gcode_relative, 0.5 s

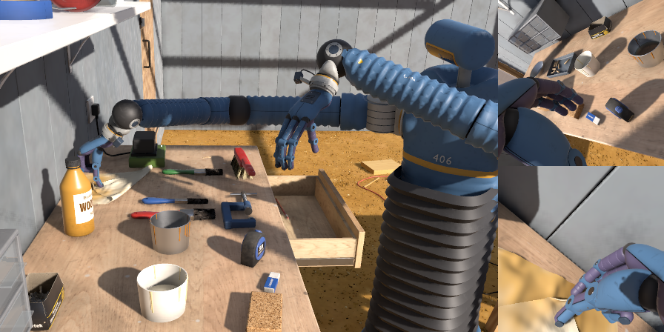R 878 -771 179, 2 -2 -100, 64 -77 3, 10, tips 17 23 144, 15 63 142, 6 35 80, -9 31 70. L 741 -139 386, 0 0 -100, -100 0 0, 116, tips 15 27 139, 23 -111 142, 6 -111 142, -10 -112 137. Camera 1623 431 742, -73 -59 -35, -64 77 3

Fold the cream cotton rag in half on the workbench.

T1 G91 G1 X0.0 Y-0.6 Z-0.1 A0.0 B0.0 C0.0 S0.5
T1 M100 (thumb) -0.9 10.5 0.9
T1 M100 (index) 0.1 -6.3 0.1
T1 M100 (middle) -0.5 -0.8 -1.0
T2 G91 G1 X-0.1 Y-0.6 Z0.0
